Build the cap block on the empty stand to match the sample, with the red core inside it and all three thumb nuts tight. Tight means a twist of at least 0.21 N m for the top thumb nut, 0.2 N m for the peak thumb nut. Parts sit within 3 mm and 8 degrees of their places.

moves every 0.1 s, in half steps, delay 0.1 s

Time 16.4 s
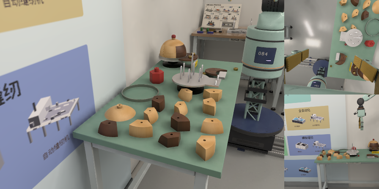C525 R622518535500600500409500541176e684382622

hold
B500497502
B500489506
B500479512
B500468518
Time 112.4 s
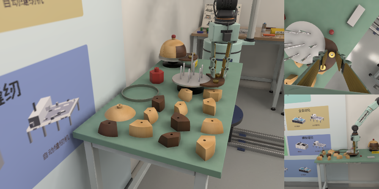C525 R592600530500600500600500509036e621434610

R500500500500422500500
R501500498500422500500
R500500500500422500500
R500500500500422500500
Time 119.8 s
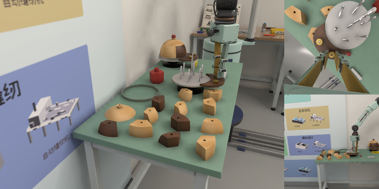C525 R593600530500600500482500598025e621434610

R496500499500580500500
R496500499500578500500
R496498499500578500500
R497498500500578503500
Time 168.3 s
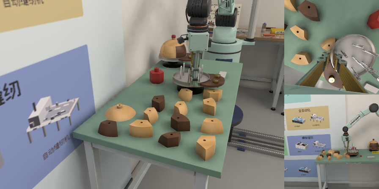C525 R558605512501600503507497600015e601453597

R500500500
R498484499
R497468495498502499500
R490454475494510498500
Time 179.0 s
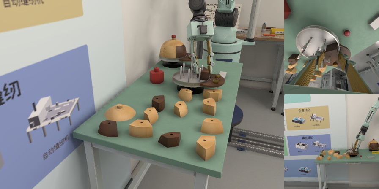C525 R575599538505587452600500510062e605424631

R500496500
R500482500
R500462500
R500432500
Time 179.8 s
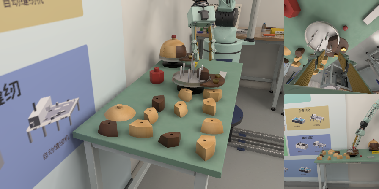C525 R575578538504588452600501509059e613415643

R492464437510506498512
R490506417511506499500
R491538410511508499500
R491556404511510499500
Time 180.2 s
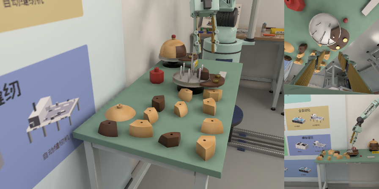C525 R573569526503591458600499505062e616416639

R491558404510510501500
R491558404510510501500
R494560404510510501500
R491560404509510502500
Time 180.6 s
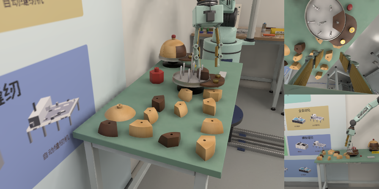C525 R571581505502595469600498498071e611431617

R492558406507510504500
R493560411507510504500
R493558422506508502500
R495548445502506501500
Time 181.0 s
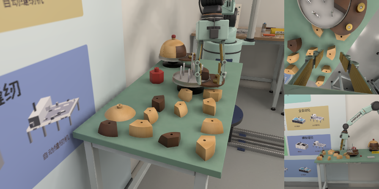C525 R569593485499598479600499490071e609450596

R498534469497502503500
hold
R503504497496500502500
hold
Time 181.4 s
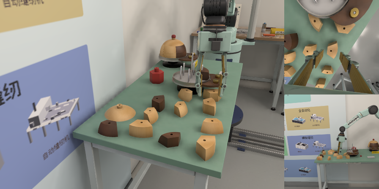C525 R568601477498598481599500488071e608460588

hold
R501514498
R504530498500502500500
R503548500
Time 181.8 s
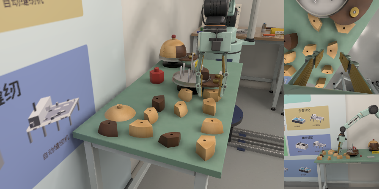C525 R568602477497598480599500488071e608459588

R500552500
R498542499
R500524500
R502510501
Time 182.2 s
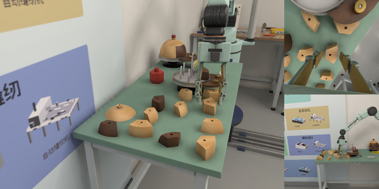C525 R569612477497598481599500487071e607464585

hold
R500504500
hold
R500500500500500500460
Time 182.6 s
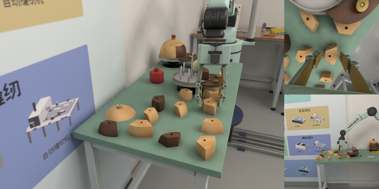C525 R569614477497598480599500487071e607465585

R500500500500500500460
R500500500500500500460
hold
R500500500500500500460
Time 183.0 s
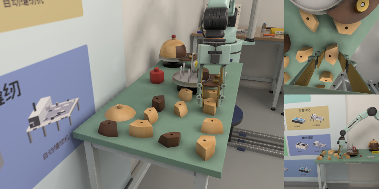C525 R569614477497598480599500487053e607465585

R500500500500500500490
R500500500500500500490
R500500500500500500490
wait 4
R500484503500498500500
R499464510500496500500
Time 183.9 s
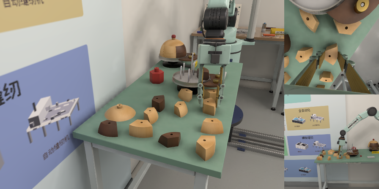C525 R569614477497598480599500487052e607465585

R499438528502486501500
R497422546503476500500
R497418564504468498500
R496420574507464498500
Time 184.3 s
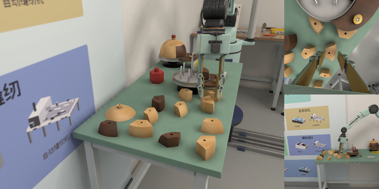C525 R569602483498598480600502497053e608455592

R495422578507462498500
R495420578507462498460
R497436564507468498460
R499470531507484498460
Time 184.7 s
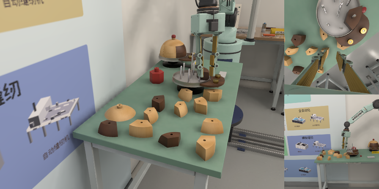C525 R568584499503598481597502525042e608440607

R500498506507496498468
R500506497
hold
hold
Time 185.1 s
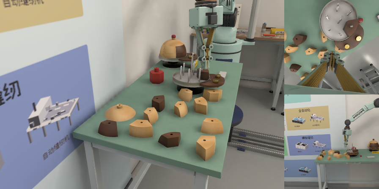C525 R568580503504599484595501532000e608438609

R495512485503506500540
R489522467506512500540
R482542444511520499540
R480554429514528502540
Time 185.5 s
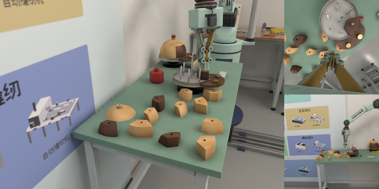C525 R566582500504599486596500528001e607442605

R478564422516530503540
R477564426513528503540
R479554439507522504529
R487544457503516505500
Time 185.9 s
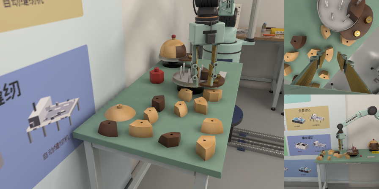C525 R562595484502600498600498507056e603465586

R493528478500510506500
R497512492
hold
hold
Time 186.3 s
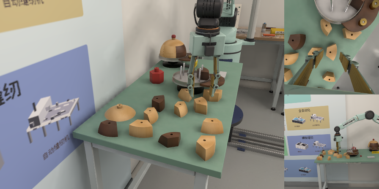C525 R560601478500600501600500499071e602476579

hold
R500514500
R502528501498500499500
R502546501
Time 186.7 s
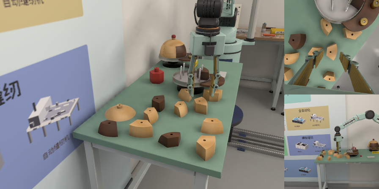C525 R560602478500600500600500499071e602475580

R500550500
R500542497
R500526500
R500510500
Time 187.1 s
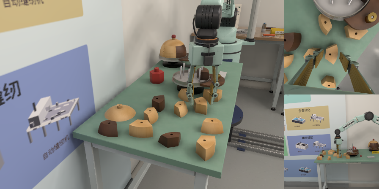C525 R560612478500600500600500499071e601479578

R500506500
hold
R500500500499500502460
R500500500500500500460
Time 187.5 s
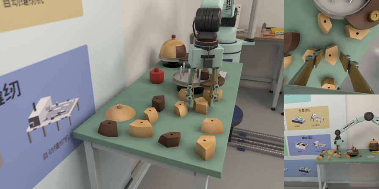C525 R560614478500600500600500499071e601480577

R500500500500500500460
hold
R502498501500500500460
R500500500500500500490
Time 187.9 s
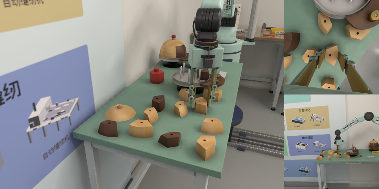C525 R560614478500600500600500499053e601480577

R500498500500500500490
R500498500500500500490
hold
R500500500
hold
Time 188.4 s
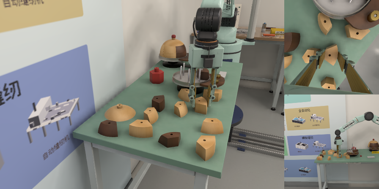C525 R560614478500600500600500499052e601479577

hold
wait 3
R500484503500498500500
R501464508500496500500
R502438525500488500500
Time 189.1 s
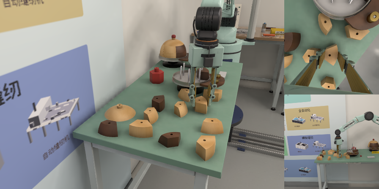C525 R560612479500600500600500500052e601479578

R504424544500480500500
R505412561501474498500
R506414569503470500500
R506418572504468498500
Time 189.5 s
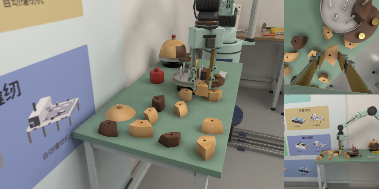C525 R561595489499600498599501516052e604463588

R508416573504466498500
R506416572505466497500
R506416572507468498500
R503418572506468500500
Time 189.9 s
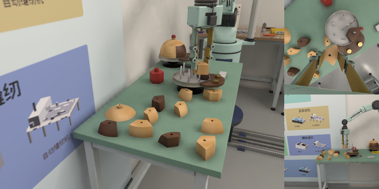C525 R562577505500600497591501541052e607444603

R505420573506466500500
R507430580504464498500
R509442587504460498500
R508464594504456498500
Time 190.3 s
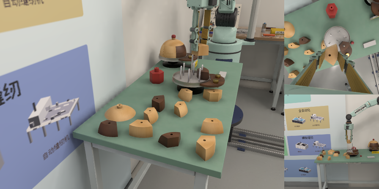C525 R564561522499600497577502564052e612430619

R508488597506456500500
R507522589506460500500
R506550575506466500500
R505578555506474500500
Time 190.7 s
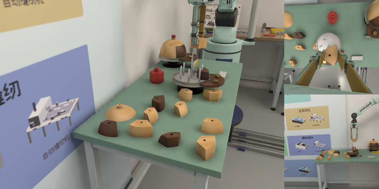C525 R566561542500600497553502585052e615419634

R504584538504482498500
R501568520503490500500
R501546508
R500520503
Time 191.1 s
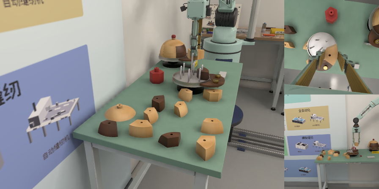C525 R566577549501600500542500591052e612421632

R500504500
hold
hold
R501504498
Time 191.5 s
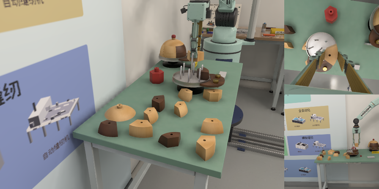C525 R566579550500600500542500591052e612422631

R503510497500498500500
R503512497
R501510498
R500512500
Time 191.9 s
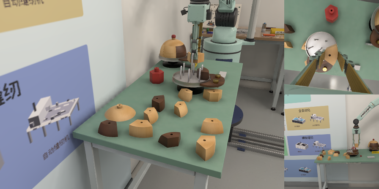C525 R567581549500600500542500591052e612423630

R500516500
R500524500
R501534498
R500540500
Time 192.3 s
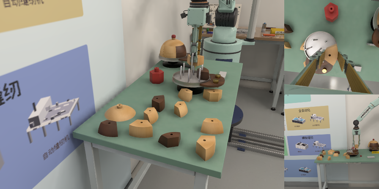C525 R567585549500600500542500591052e611424628

R498540499
R500540497
R501538498
R501528498
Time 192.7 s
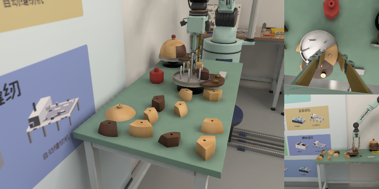C525 R567594549501600501542499591052e608428624

R501520498
R500514497
R498508499
hold
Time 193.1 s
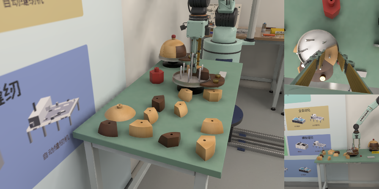C525 R567599549500600500542500591052e607430621

R501500498
hold
hold
R500500500
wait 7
R500500500500500500510
R500500500500500500507
hold
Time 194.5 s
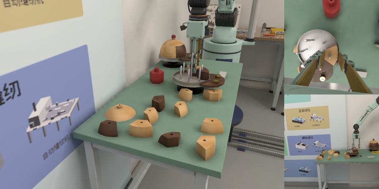C525 R567599549500600500542500591052e607430621

hold
R498496499
R500480500
R501458498
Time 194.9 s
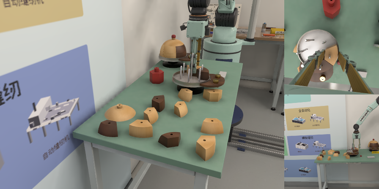C525 R567599549500600500542500591059e607430622

R501426498
R500404500
R500390497
R498394487500496500500
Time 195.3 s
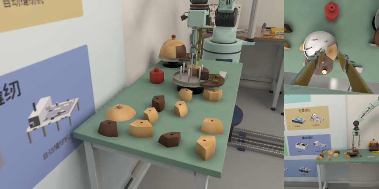C525 R567583549500600499542501591059e611423629

R496410468499490502500
R494430447497486503500
R490472420495478506500
R486506403492472506500
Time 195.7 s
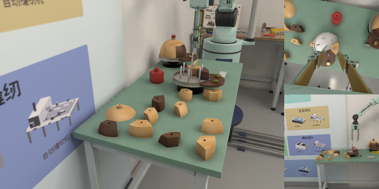C525 R566563542498600497536503593059e616419635

R484528391489470509500
R484534388488470511512
R488534389488468514500
R486536389488468514500
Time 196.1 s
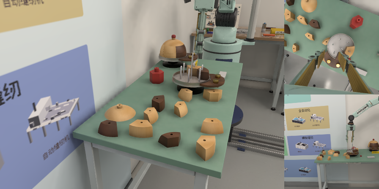C525 R563566520494599491514509599059e613427622

R487536387487470512500
R484536388485470514500
R485536386486468517500
R487536387487468518500
